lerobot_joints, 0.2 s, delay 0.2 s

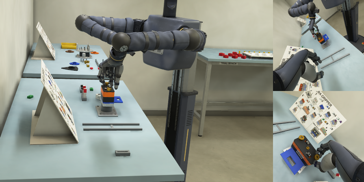R joints 94 24 -107 135 49 -95 119, 392 -54 998, 0 -1 -100, 100 -10 0, 18, tips 15 31 124, 24 67 126, 5 61 125, -10 43 56, -22 42 51. L joints 100 42 -105 56 137 -92 -97, 582 291 1088, 0 0 -100, 34 94 0, 26, tips 14 -26 124, 24 -67 125, 6 -67 125, -10 -40 66, -22 -39 60. Torso joints 751. Base. Camera 1465 1550 1490, -60 -76 -27, -79 60 8
{"right_j1.pos": 94.1, "right_j2.pos": 24.4, "right_j3.pos": -107.1, "right_j4.pos": 135.4, "right_j5.pos": 49.1, "right_j6.pos": -95.1, "right_j7.pos": 119.3, "right_grip.pos": 19, "right_thumb_x.pos": 15.5, "right_thumb_y.pos": 31.2, "right_thumb_z.pos": 123.8, "right_index_x.pos": 23.8, "right_index_y.pos": 66.9, "right_index_z.pos": 125.6, "right_middle_x.pos": 5.3, "right_middle_y.pos": 61.2, "right_middle_z.pos": 124.7, "right_ring_x.pos": -10.2, "right_ring_y.pos": 43.0, "right_ring_z.pos": 56.1, "right_little_x.pos": -22.1, "right_little_y.pos": 42.0, "right_little_z.pos": 51.1, "left_j1.pos": 100.2, "left_j2.pos": 42.3, "left_j3.pos": -104.8, "left_j4.pos": 56.1, "left_j5.pos": 137.4, "left_j6.pos": -92.4, "left_j7.pos": -97.4, "left_grip.pos": 27, "left_thumb_x.pos": 14.4, "left_thumb_y.pos": -26.2, "left_thumb_z.pos": 124.0, "left_index_x.pos": 23.7, "left_index_y.pos": -67.4, "left_index_z.pos": 125.2, "left_middle_x.pos": 6.1, "left_middle_y.pos": -67.3, "left_middle_z.pos": 125.0, "left_ring_x.pos": -10.1, "left_ring_y.pos": -40.0, "left_ring_z.pos": 65.8, "left_little_x.pos": -21.6, "left_little_y.pos": -38.7, "left_little_z.pos": 59.8, "t1.pos": 751.0, "forward.pos": 0.0, "left.pos": 0.0, "turn_left.pos": 0.0}

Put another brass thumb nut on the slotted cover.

{"right_j1.pos": 98.9, "right_j2.pos": 34.3, "right_j3.pos": -110.0, "right_j4.pos": 138.2, "right_j5.pos": 45.3, "right_j6.pos": -74.1, "right_j7.pos": 94.3, "right_grip.pos": 22, "right_thumb_x.pos": 15.5, "right_thumb_y.pos": 29.6, "right_thumb_z.pos": 123.8, "right_index_x.pos": 23.8, "right_index_y.pos": 66.5, "right_index_z.pos": 125.5, "right_middle_x.pos": 5.7, "right_middle_y.pos": 62.4, "right_middle_z.pos": 124.7, "right_ring_x.pos": -10.5, "right_ring_y.pos": 42.4, "right_ring_z.pos": 55.8, "right_little_x.pos": -21.8, "right_little_y.pos": 42.1, "right_little_z.pos": 51.1, "left_j1.pos": 100.3, "left_j2.pos": 42.3, "left_j3.pos": -104.8, "left_j4.pos": 56.2, "left_j5.pos": 137.4, "left_j6.pos": -92.5, "left_j7.pos": -97.3, "left_grip.pos": 27, "left_thumb_x.pos": 14.3, "left_thumb_y.pos": -26.0, "left_thumb_z.pos": 123.9, "left_index_x.pos": 23.7, "left_index_y.pos": -67.3, "left_index_z.pos": 125.2, "left_middle_x.pos": 6.0, "left_middle_y.pos": -66.8, "left_middle_z.pos": 125.2, "left_ring_x.pos": -10.2, "left_ring_y.pos": -39.9, "left_ring_z.pos": 65.8, "left_little_x.pos": -21.4, "left_little_y.pos": -38.7, "left_little_z.pos": 59.8, "t1.pos": 749.8, "forward.pos": 0.1, "left.pos": 0.0, "turn_left.pos": 0.0}
